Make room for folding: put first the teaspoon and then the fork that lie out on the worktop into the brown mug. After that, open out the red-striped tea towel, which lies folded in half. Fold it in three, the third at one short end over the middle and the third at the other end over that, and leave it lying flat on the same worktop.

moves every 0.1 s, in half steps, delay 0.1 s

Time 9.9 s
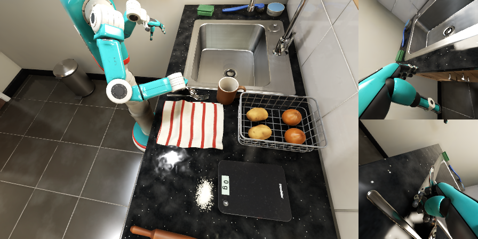C561 R488654375500600500516500599000t513551563i513525569m504521563r495515554l488518553e439609340 L463628441500600500418500442063t510508581i514431582m503430583r492430580l481431568e410626449

Rr499502496l501500495
Ri500495492m500497492r499502496l501501495
R497496500i500495492m500498492r499502496
Ri500495491m500498491r499502496l501501496
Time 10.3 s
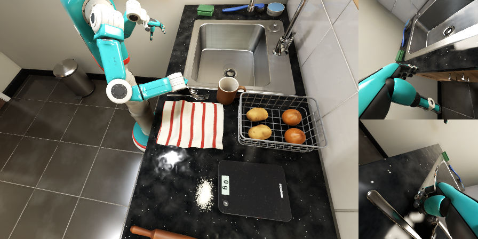C561 R488654375500600500516500599000t513551563i513525566m504521560r495517548l488518547e439609340 L463628441500600500418500442063t510508581i514431582m503430583r492430580l481431568e410626449

R497494500i500495491r499502496l501501496
R497492500i500495491m500498491r500503496l500501496
R497490500i500495491r500503497l500502496
R497488500i500495491m500498492r499503497l500502496
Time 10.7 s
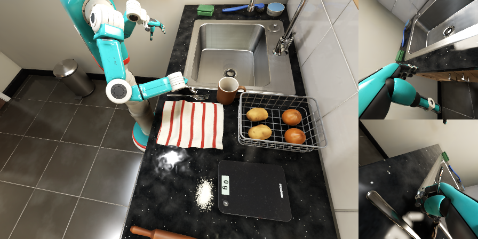C561 R488653375500600500516500599000t513552562i513525563m504522557r494520543l487520543e439608340 L463628441500600500418500442063t510508581i514431582m503430583r492430580l481431568e410626449

R497488500i500495491m500499492r499503497l500502497
R496486502i500495491m500499492r499503497l500502497
R497476503501500501500i500495490m500499492r500503498l500502497
R499462501500500503500m500500493l499503497
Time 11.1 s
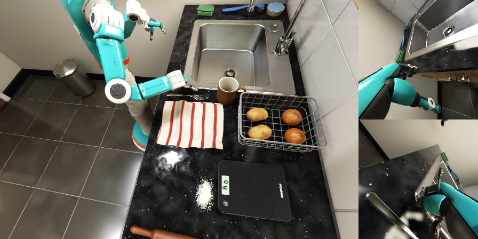C561 R488650375500600500516500599000t512553561i513526561m504523553r494524540l487522538e439607339 L463628441500600500418500442063t510508581i514431582m503430583r492430580l481431568e410626449

R499446499500500506500m499501493
R499430499502500507500i500495490
R497426500502500507500m500501494
R497430500502500507500m500502495
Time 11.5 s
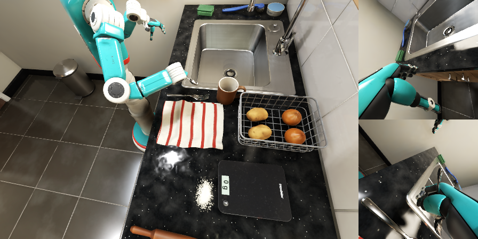C561 R488640375496600501516500599000t512553561i513526560m503524548r494525539l486525536e441604337 L463628441500600500418500442063t510508581i514431582m503430583r492430580l481431568e410626449

R499444501502500507500m500502495
R499462501t504502497l499500499
R496480502
hold
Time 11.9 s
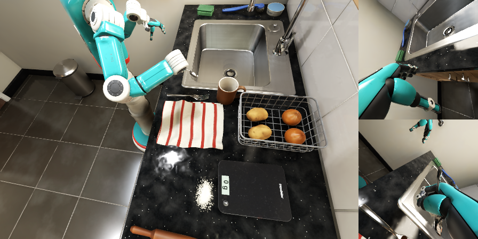C561 R488628375492600501516500599000t512553561i513526560m504527545r494525539l485525536e443601336 L463628441500600500418500442063t510508581i514431582m503430583r492430580l481431568e410626449

hold
Rl501500501
Rl502500501
R500498500500502500500l502500502
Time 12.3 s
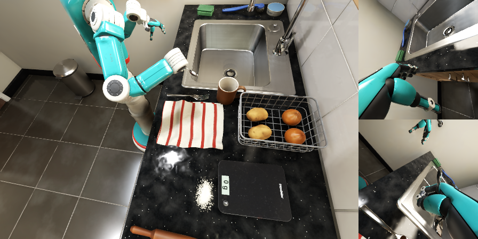C561 R488628375492600502516500599000t512553561i513526560m504527544r494525539l485525535e443601336 L463628441500600500418500442063t510508581i514431582m503430583r492430580l481431568e410626449

R503494503500506500500l502500502
R507490507500512500500l501500501
R512484511501522499500l500500499
R518478513501530499500l499500499
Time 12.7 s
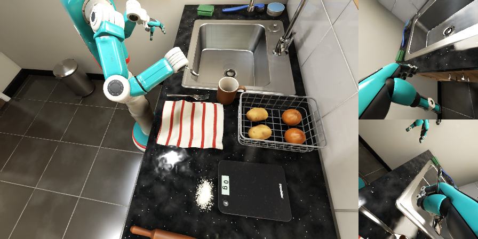C561 R490627376492600502523500597000t512553561i513526560m504527544r494525539l487525537e444601336 L463628441500600500418500442063t510508581i514431582m503430583r492430580l481431568e410626449

R520474516501534499500
R525472517501536499500
R526472519501536499500l500500499
R528476517501538499500l499500499
